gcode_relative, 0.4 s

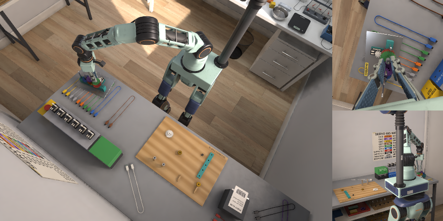R 418 -436 128, 0 0 -100, 80 60 0, 18. Base. Camera 781 187 1173, -39 -14 -91, -56 82 11

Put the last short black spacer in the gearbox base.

G91 G1 X-0.9 Y17.8 Z32.5
